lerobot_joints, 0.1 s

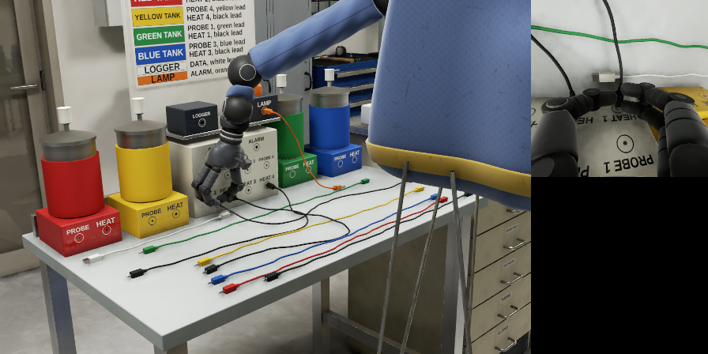R joints 80 40 -109 90 -49 -11 56, 843 -212 42, 22 16 -96, 13 97 19, 5, tips 0 -15 158, 15 11 160, -15 13 160. Torso joints 856. Base. Camera -270 896 575, 62 -73 -28, -77 -64 -3
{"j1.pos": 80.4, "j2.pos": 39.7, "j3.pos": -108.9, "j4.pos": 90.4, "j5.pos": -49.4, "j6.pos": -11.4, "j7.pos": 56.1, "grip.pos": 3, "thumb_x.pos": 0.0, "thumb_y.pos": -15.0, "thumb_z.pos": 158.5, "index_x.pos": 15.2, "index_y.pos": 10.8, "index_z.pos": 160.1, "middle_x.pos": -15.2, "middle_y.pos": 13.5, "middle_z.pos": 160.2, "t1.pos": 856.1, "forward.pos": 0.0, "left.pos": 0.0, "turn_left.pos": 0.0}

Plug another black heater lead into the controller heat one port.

{"j1.pos": 80.5, "j2.pos": 39.7, "j3.pos": -108.9, "j4.pos": 90.3, "j5.pos": -49.5, "j6.pos": -11.4, "j7.pos": 56.1, "grip.pos": 0, "thumb_x.pos": 0.0, "thumb_y.pos": -8.3, "thumb_z.pos": 154.6, "index_x.pos": 15.2, "index_y.pos": 6.2, "index_z.pos": 157.4, "middle_x.pos": -15.2, "middle_y.pos": 7.2, "middle_z.pos": 156.8, "t1.pos": 856.1, "forward.pos": 0.0, "left.pos": 0.0, "turn_left.pos": 0.0}
